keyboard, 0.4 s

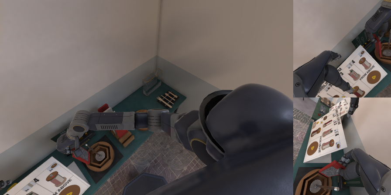R -356 641 170, -2 100 0, -96 -2 -29, 5, tips 15 36 124, 24 56 125, 7 56 126, -10 42 56, -22 42 51. L -470 541 -22, 0 100 0, 57 0 -82, 96, tips 15 12 123, 21 -106 124, 4 -106 125, -13 -107 122, -28 -104 102. Base. Camera 885, 0 79 61, 100 0 0

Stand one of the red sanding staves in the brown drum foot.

R> f7 w1 x5
